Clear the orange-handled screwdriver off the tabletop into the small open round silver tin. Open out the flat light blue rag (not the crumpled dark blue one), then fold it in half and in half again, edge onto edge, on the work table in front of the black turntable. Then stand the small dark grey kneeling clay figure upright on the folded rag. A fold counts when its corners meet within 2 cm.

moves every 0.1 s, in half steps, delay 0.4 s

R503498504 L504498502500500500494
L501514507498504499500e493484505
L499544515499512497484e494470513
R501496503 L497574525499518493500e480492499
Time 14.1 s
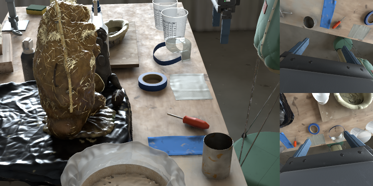C530 R489635682500600500495500600110e523599803 L550625553500600500495500600110e670599526

L494598531498524490490e462526482
L492614531498528490500e452542475
L492614531497528492490
L495616533498528490500
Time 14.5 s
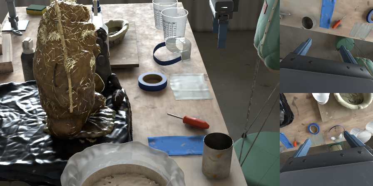C530 R489634682500600500495500600110e523599803 L549634556503600499503501600094e670596527

R505496504 L496614536498528490489
L495608533498528490500
L494604531498528490500
L494598526497524492497
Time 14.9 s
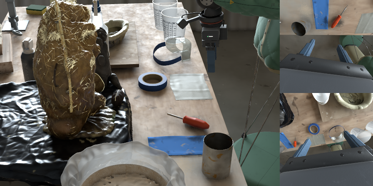C530 R489635682500600500495500600110e523599802 L547660563510599496524501597074e661605523

L497600525498518495500
L496590522499512497500
L498576519499510497500
L499556515
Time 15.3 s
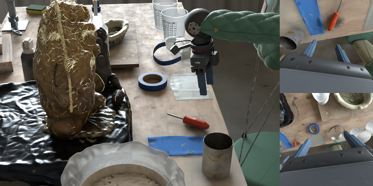C530 R489635682500600500495500600110e523599803 L545684569517598491543501590060e649613520

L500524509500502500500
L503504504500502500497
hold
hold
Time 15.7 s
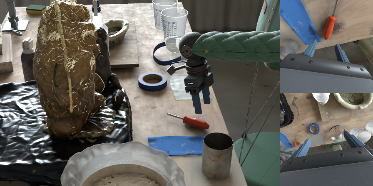C530 R489635682500600500495500600110e523599803 L544702573518598489550500587060e641616519

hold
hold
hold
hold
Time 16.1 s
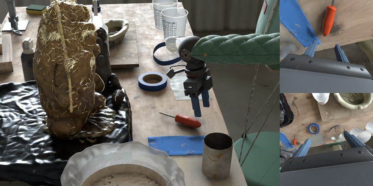C530 R489634682500600500495500600110e523599803 L544703573518598489550500586057e640616519

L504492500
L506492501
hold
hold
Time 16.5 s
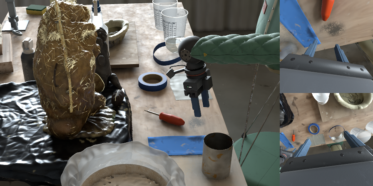C530 R489635682500600500495500600110e523599803 L544703573518598489550500586057e640616519

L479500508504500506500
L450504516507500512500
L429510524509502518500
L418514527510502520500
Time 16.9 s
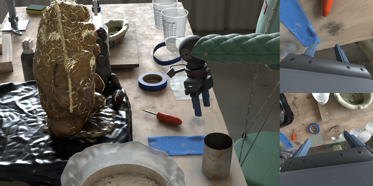C530 R489635682500600500495500600110e523599803 L544702573518598489550500586057e641616519

L419522526511502519500
L432532521508502515496
L463538513504502511500
L488538506502500505493
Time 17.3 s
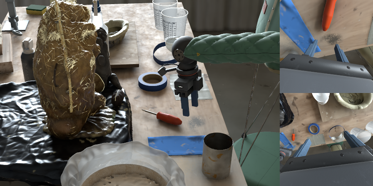C530 R489635682500600500495500600110e523599803 L530705578507600496551500586057e632613521

L501534503
R504496502 L504526502
L504514502
hold
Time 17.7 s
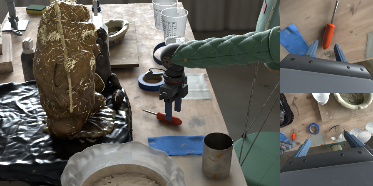C530 R489635682500600500495500600110e523599803 L520714581500600500552500585050e623612523

hold
L502496501500500500460
L502496501500500500460
L504496502500500500460
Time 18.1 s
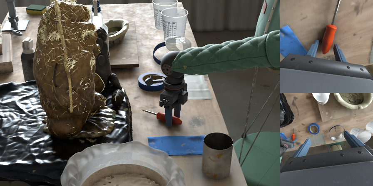C530 R489635682500600500495500600110e523599803 L520718581500600500552500586050e622612523

L504496502500500500462
hold
hold
hold
hold
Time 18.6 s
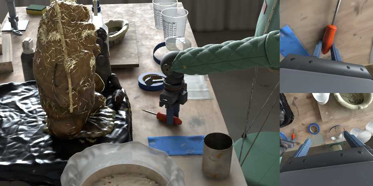C530 R489635682500600500495500600110e523599803 L520718581500600500552500586029e622612523

hold
hold
L501496503
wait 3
L502470501
L504440497
L510418483495504497500
L519408465487510494500
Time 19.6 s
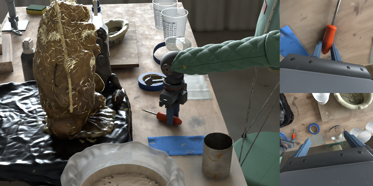C530 R489635682500600500495500600110e523599803 L520718581500600500552500586028e621612523

L525408443476516486500
L532416424467522480500
L536422415464526478500
R501498503 L537422409462526477500
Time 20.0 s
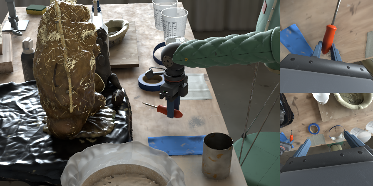C530 R489635682500600500495500600110e523599803 L521705578501600498554501584028e628610522

L537422409460526477500
L537418409457528475500
L536416411455530474500
L535418413454530471500
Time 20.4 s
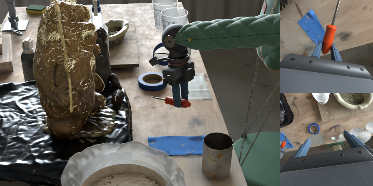C530 R489635682500600500495500600110e523599803 L528688562512596474568511572028e633599526

L535418413450534470500
L535422417448536469500
L535430422448536471500
L534438423448536471500
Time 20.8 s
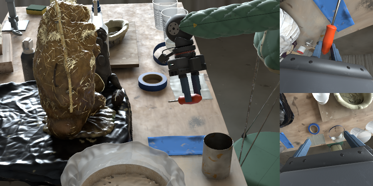C530 R489635682500600500495500600110e523599803 L535671542519580443584517551028e638584532

L534460434456532472500
L532480442462526477500
L530502452476516486500
L526518464
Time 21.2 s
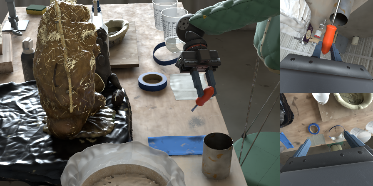C530 R489635682500600500495500600110e523599803 L542657523514549414597511522028e644569543

L518514480
hold
hold
hold
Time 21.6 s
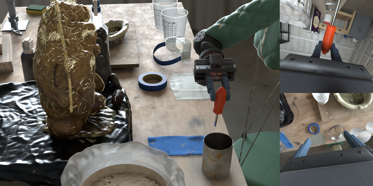C530 R489635682500600500495500600110e523599802 L548655511505526404600500505028e646563547

hold
hold
L502524505
L500552509
